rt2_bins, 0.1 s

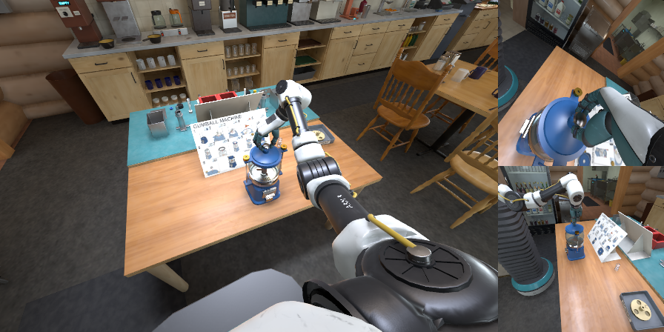R 558 -345 316, 0 -1 -100, 25 97 -1, 23, tips 16 29 124, 23 66 125, 6 66 124, -10 40 63, -21 39 56. Base. Head -25 48. Camera 65 -38 839, 61 -28 -75, -42 -91 0

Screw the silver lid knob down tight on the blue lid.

0 127 128 128 128 129 92 235 128 128 128 129 129 128 128 128 128 128 128 128 128 127 128 128 128 128 128 128
